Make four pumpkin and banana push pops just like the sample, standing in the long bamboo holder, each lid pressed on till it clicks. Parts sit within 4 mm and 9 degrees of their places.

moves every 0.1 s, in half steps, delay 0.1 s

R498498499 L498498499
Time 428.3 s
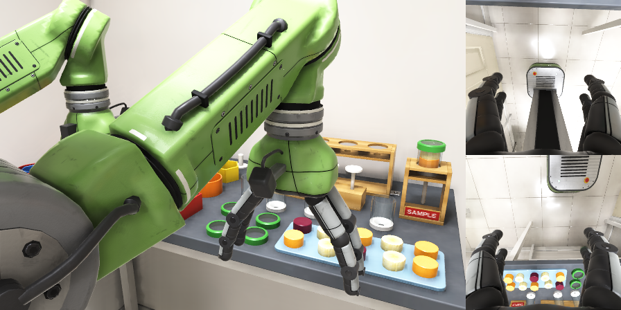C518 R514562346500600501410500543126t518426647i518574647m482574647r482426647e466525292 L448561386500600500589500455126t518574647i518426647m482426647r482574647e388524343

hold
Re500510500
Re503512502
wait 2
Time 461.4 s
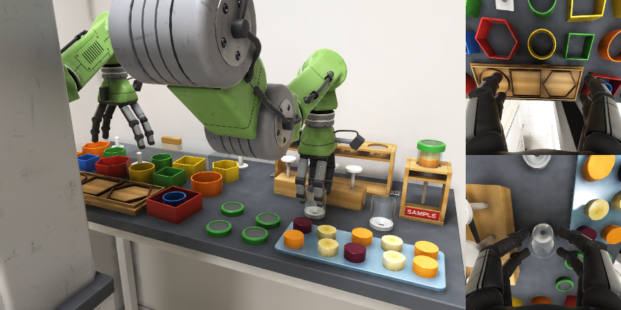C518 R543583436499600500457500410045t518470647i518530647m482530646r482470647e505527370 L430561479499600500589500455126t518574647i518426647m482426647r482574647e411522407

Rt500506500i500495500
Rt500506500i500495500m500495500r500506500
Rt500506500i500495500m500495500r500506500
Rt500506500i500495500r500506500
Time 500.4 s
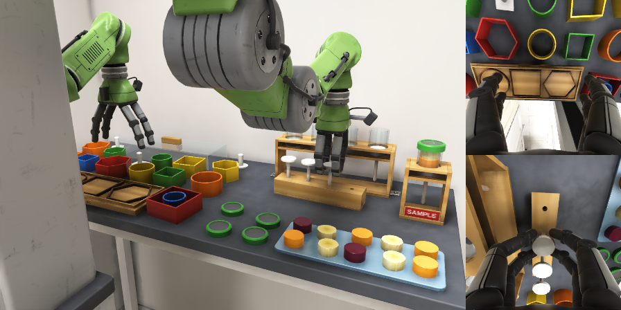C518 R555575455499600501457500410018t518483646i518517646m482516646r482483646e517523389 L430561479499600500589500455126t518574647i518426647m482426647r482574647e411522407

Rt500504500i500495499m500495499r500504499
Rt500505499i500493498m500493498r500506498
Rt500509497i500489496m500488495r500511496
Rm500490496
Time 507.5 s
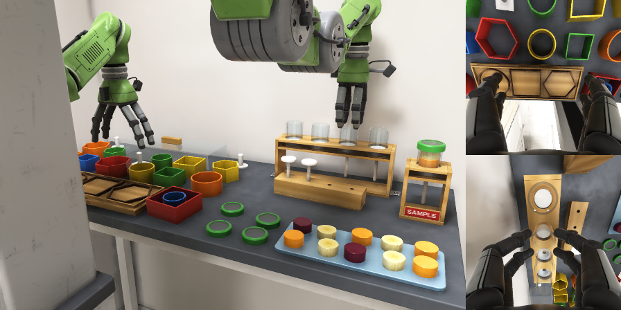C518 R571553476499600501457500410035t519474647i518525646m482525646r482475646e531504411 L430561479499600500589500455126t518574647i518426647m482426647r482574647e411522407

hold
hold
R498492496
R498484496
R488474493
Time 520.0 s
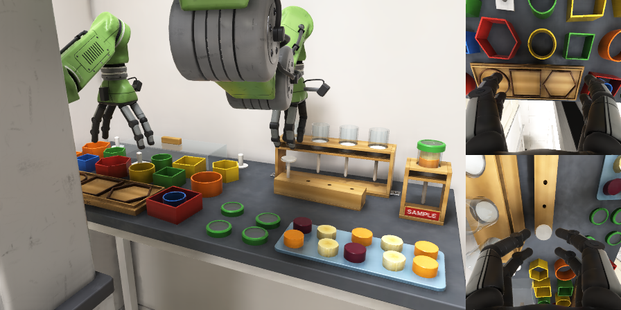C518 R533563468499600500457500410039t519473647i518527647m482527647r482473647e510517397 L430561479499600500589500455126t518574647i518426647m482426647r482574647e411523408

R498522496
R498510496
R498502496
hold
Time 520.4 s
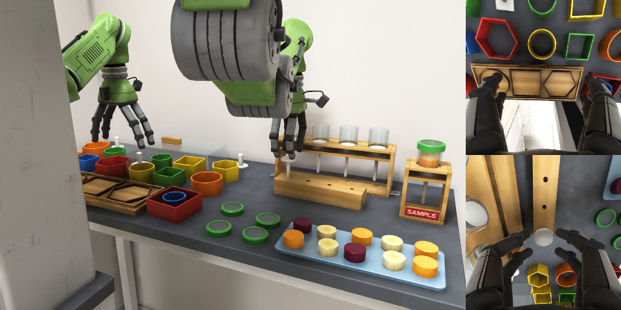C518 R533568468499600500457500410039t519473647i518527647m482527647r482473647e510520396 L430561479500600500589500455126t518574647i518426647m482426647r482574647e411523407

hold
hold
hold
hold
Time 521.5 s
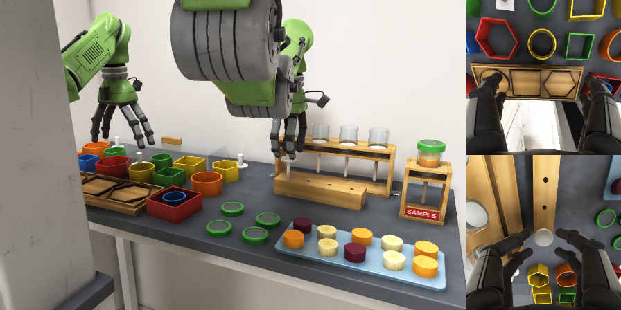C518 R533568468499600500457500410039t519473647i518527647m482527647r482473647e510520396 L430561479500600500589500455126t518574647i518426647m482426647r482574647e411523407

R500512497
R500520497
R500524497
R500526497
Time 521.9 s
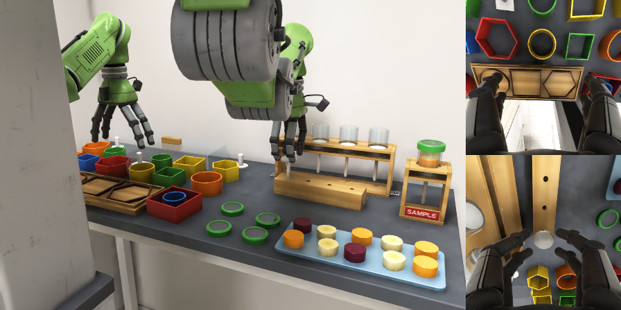C518 R533571468499600500456500410039t519473647i518527647m482527647r482473647e510521396 L430561479500600500589500455126t518574647i518426647m482426647r482574647e411523407

R500522497
R500516497
R500508497
R501502498
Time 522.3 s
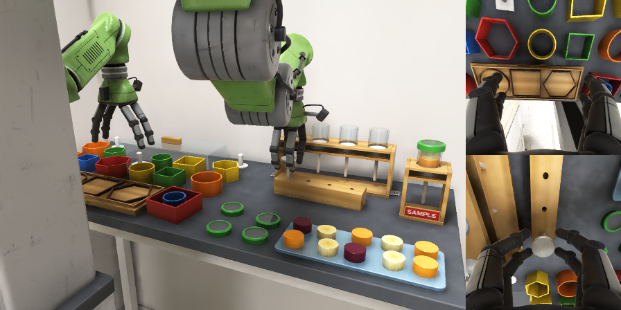C518 R533576468499600500457500410039t519473647i518527647m482527647r482473647e510523395 L430561479500600500589500455126t518574647i518426647m482426647r482574647e411523407

hold
hold
Rt500506500i500494500m500494500r500507500
Rt500511500i500488500m500489500r500512500
Rt500512500i500488500m500488500
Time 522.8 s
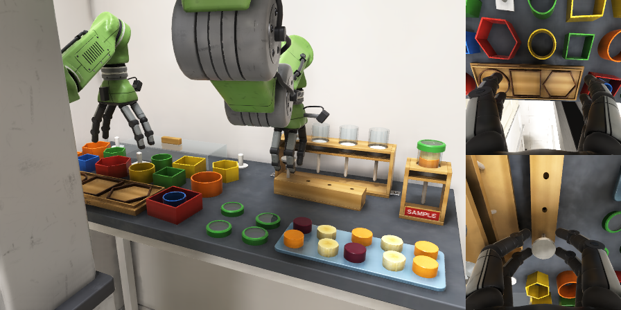C518 R533577468499600500457500410037t519474647i518527647m482527647r482474647e510523395 L430561479500600500589500455126t518574647i518426647m482426647r482574647e411523407

Rt500503499i500494499m500495499r500506498
Rt500501500i500498500m500499500r500503500
Rt500501499i500498499m500498499r500503499
Rt500506499i500493498m500493498r500507498
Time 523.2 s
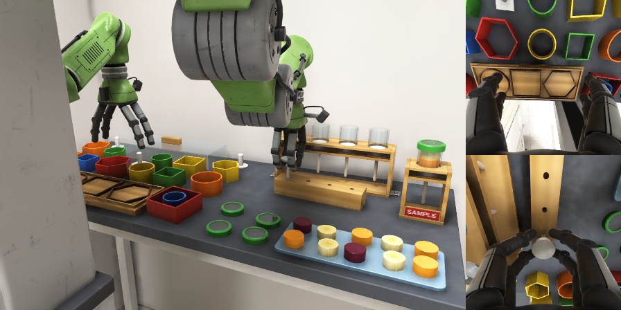C518 R533577468499600500457500410018t519482646i518516646m482517646r482484646e510523395 L430561479500600500589500455126t518574647i518426647m482426647r482574647e411523407

Rt500502500i500498500m500497500r500501500
Rt500501500i500496499m500497499r500504499
Rt500499501i500502501m500502501r500497501
Rm500501501
Rr500497501
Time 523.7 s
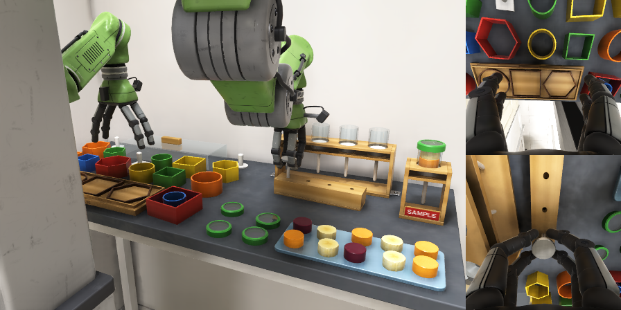C518 R533577468499600500457500410011t519486646i518512646m482513645r482488646e510523395 L430561479500600500589500455126t518574647i518426647m482426647r482574647e411523407

hold
hold
R500490497
R500482497
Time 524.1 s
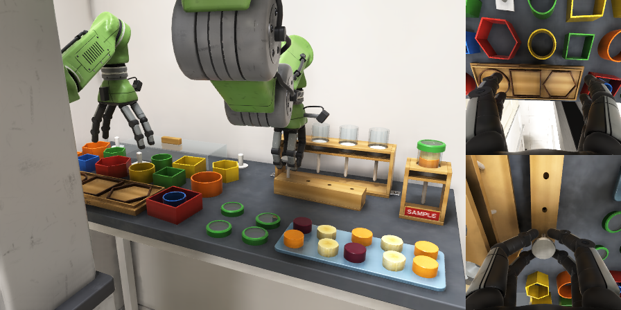C518 R533577468499600500457500410013t519485646i518514646m482514647r482486646e510523395 L430561479500600500589500455126t518574647i518426647m482426647r482574647e411523407

R500472497
R500464497
R498460499
R498458499
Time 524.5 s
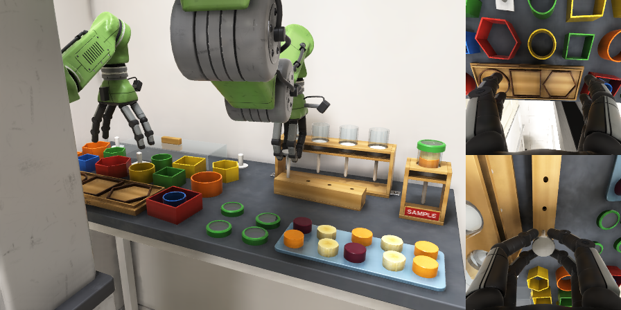C518 R533570468499600501456500410013t519485647i518514646m482515647r482486646e510521396 L430561479500600500589500455126t518574647i518426647m482426647r482574647e411522407

R500448497
R500434497
R500418500
R499406502
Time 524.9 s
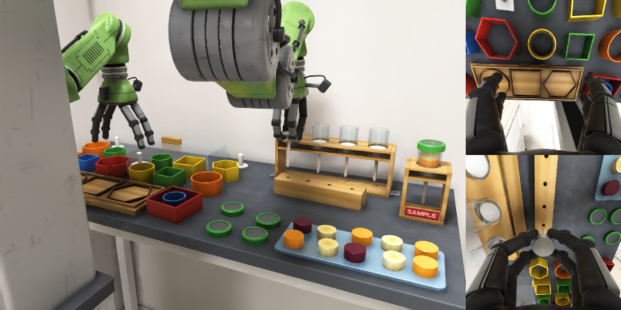C518 R533557468499600501457500410013t519485647i518514646m482515647r482486647e511516397 L430561479499600500589500455126t518574647i518426647m482426647r482574647e411523407

R499402504
R503404512
R512420537
R520440562
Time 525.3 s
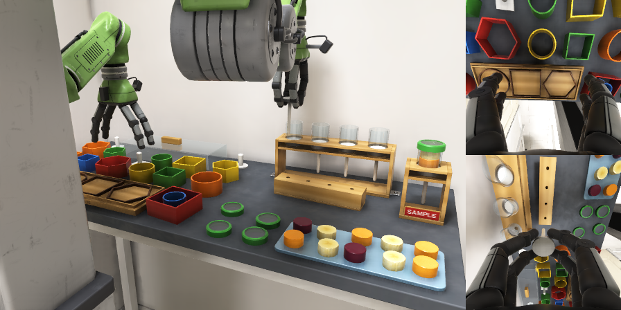C518 R534537471499600501457500410013t519485647i518514646m482515647r482486647e512503401 L430561479500600500589500455126t518574647i518426647m482426647r482574647e411523407

R524466580
R526490584
R521518564
R512538540
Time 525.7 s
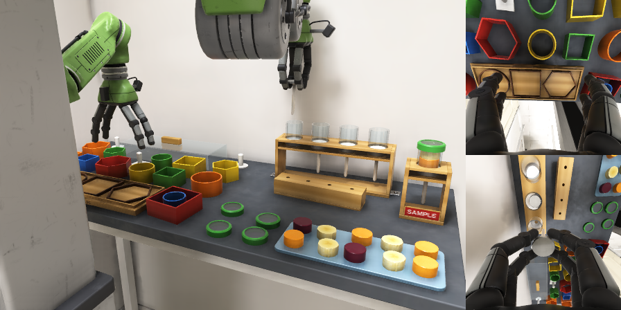C518 R539531488499600499457498410013t519485647i518514646m482515647r482486647e517492417 L430561479499600500589500455126t518574647i518426647m482426647r482574647e411523407

R505546517
R502544501
R499542494
R500538497
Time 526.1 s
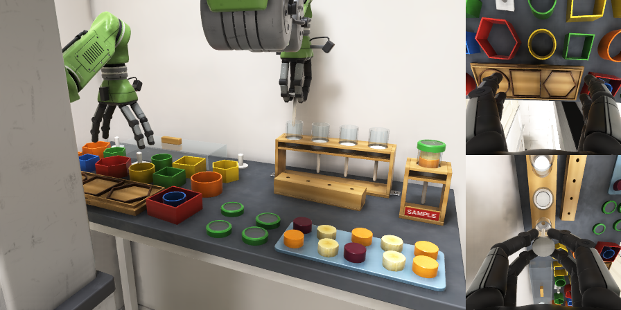C518 R540541492499600500457499410013t519485647i518514646m482515647r482486647e518496421 L430561479500600500589500455126t518574647i518426647m482426647r482574647e411522407

R498530499
R501522498
hold
R500502497
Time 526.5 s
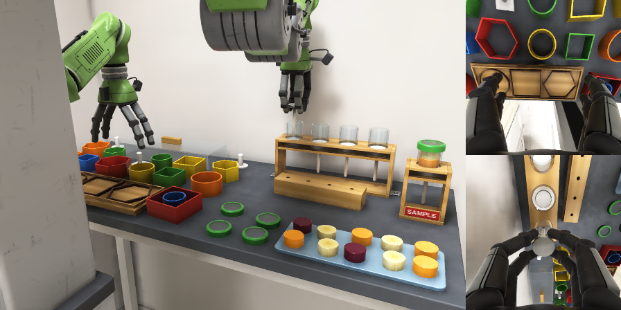C518 R540547492499600500457500410013t519485647i518514646m482515647r482486647e518501420 L430561479499600500589500455126t518574647i518426647m482426647r482574647e411523407

hold
hold
hold
hold
R500502497
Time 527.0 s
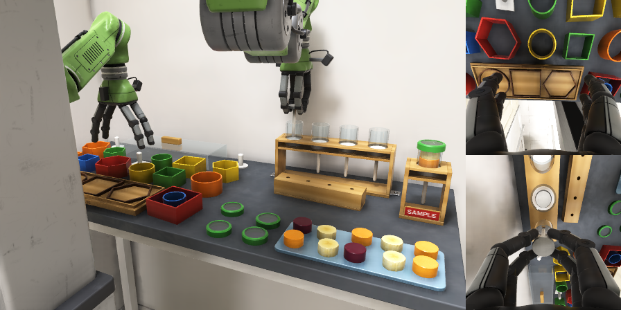C518 R540547492499600500457500410013t519485647i518514646m482515647r482486647e517501420 L430561479500600500589500455126t518574647i518426647m482426647r482574647e411522407

R500504497
R501508496
R501510496
R498512496
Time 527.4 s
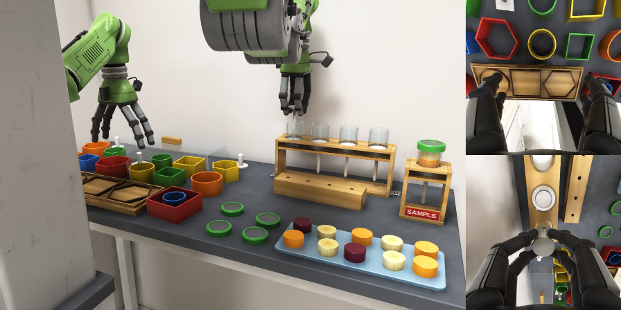C518 R540549492499600500457500410013t519485647i518514646m482515647r482486647e518502420 L430561479500600500589500455126t518574647i518426647m482426647r482574647e411522407

R498512496
R498512496
R500510497
R500506497
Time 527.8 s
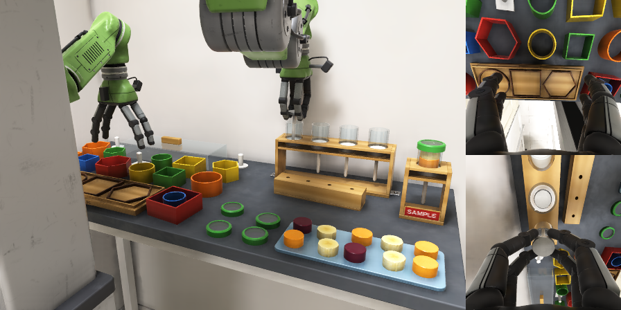C518 R540552492499600500457500410013t519485647i518514646m482515647r482486647e517503420 L430561479500600500589500455126t518574647i518426647m482426647r482574647e411523407

R500504497
hold
hold
hold
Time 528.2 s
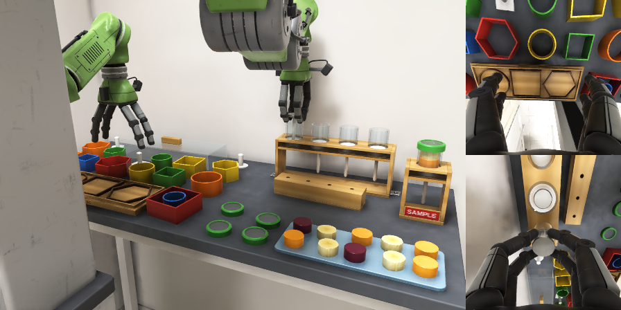C518 R540553492499600500457500410013t519485647i518514646m482515647r482486647e517504419 L430561479500600500589500455126t518574647i518426647m482426647r482574647e411522407

hold
R501498498t500498500i500502500m500502500r500498500
hold
Rt500497500i500503500m500503500r500497500
Rt500497500i500503500m500503500r500497500
Rt500498500
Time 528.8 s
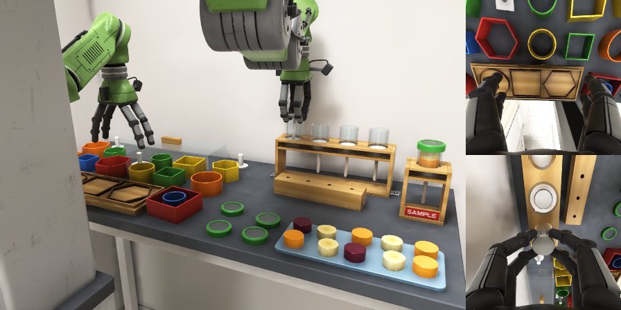C518 R540553492499600500457500410018t519483647i518516646m482517647r482483647e517504420 L430561479500600500589500455126t518574647i518426647m482426647r482574647e411522407

hold
Rt500498500i500503500m500503500r500497500
Rm500502500r500498500
Rt500497500i500503500m500503500r500497500
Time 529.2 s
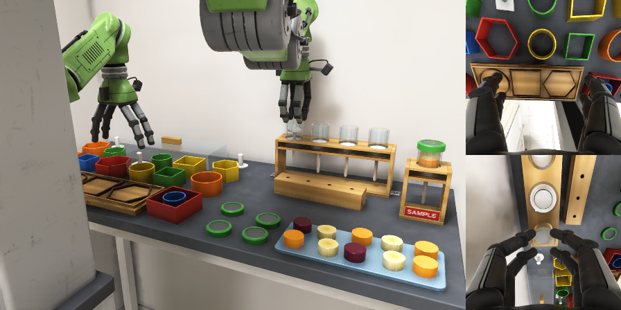C518 R540553492499600500457500410023t519481647i518519646m482519647r482481647e517504420 L430561479500600500589500455126t518574647i518426647m482426647r482574647e411522407

Rt500496500i500504500m500504500r500496500
hold
hold
Rt500498500i500503500m500503500r500497500
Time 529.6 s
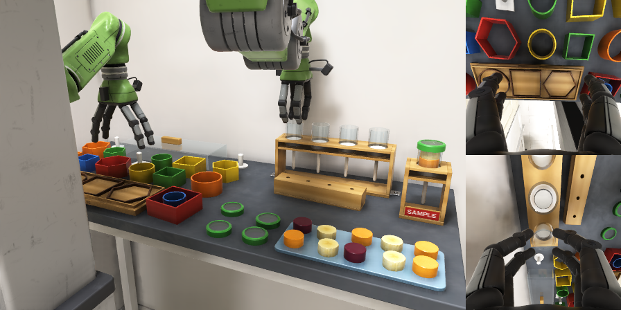C518 R540553492499600500457500410031t519476647i518523646m482523647r482477647e517504420 L430561479500600500589500455126t518574647i518426647m482426647r482574647e411522407

Rt500496500i500504500m500504500r500496500
hold
Rt500498500
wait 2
R500490497
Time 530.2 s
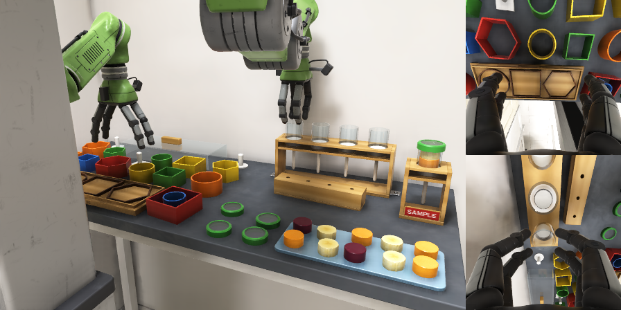C518 R540553492499600500457500410038t519473647i518527646m482527647r482473647e517504420 L430561479500600500589500455126t518574647i518426647m482426647r482574647e411522407

R501482493
R496478476
R492478458
R489486433
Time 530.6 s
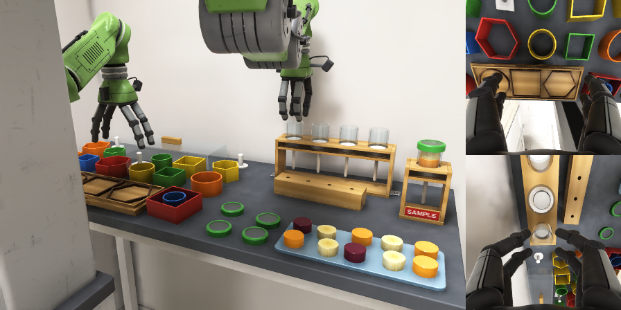C518 R540550490499600501457500410038t519473647i518527646m482527647r482473647e517504418 L430561479500600500589500455126t518574647i518426647m482426647r482574647e411522407

R485498412
R483508402
R483514402
R487522403
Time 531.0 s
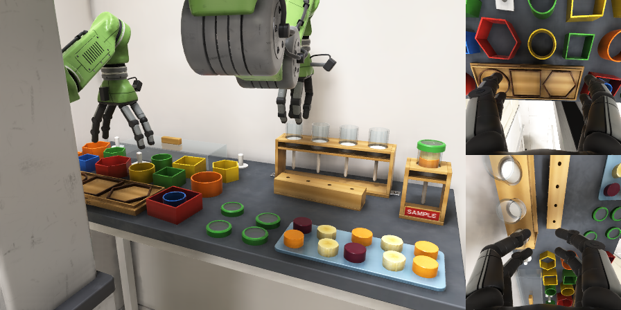C518 R537549473499600502457501410038t519473647i518527646m482527647r482473647e513511403 L430561479500600500589500455126t518574647i518426647m482426647r482574647e411522407

R489530405
R487536406497498500500
R487538406t500502500i500498500m500498500r500502500
R487538406t500504499i500495499m500494499r500506499
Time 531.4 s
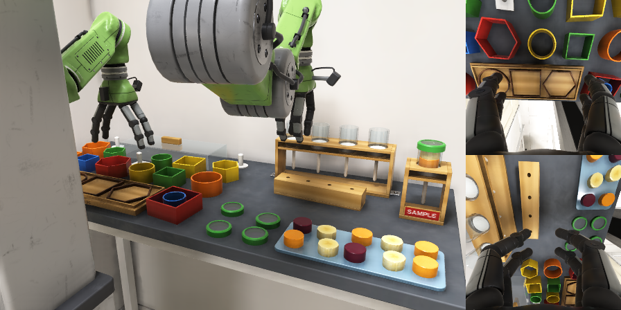C518 R534555452499600502457501410038t519473647i518527646m482527647r482473647e508518384 L430561479500600500589500455126t518574647i518426647m482426647r482574647e411522408

R487538403t500502500i500498500m500498500r500502500
R489540405t500503499i500496499m500495499r500505499
R489544405t500499500i500501500m500501500r500499500
R487542406
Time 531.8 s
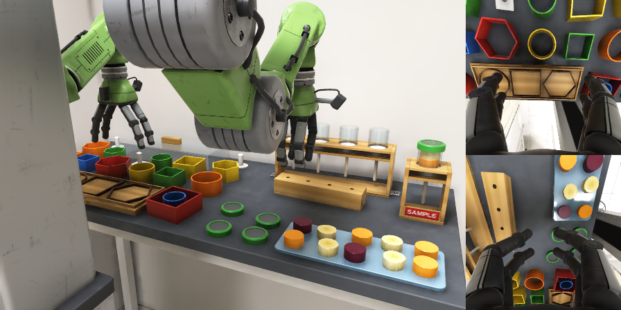C518 R532563432499600502457501410032t519476646i518524646m482524646r482476646e501525365 L430561479500600500589500455126t518574647i518426647m482426647r482574647e411522408

R484540411i500502501
R483544418
R486550428
R490552449
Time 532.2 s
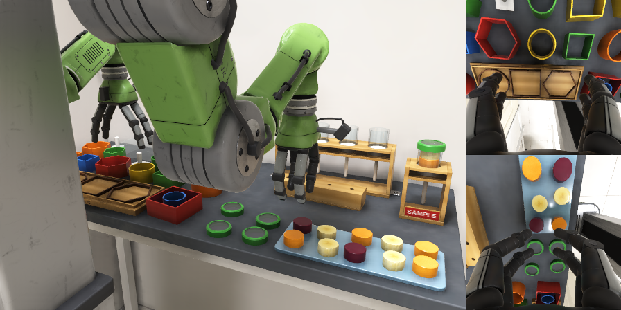C518 R529573412499600501457501410034t519475646i518525647m482524646r482476646e492528347 L430561479500600500589500455126t518574647i518426647m482426647r482574647e411523408

R495548471
R498538486
R499526494
hold
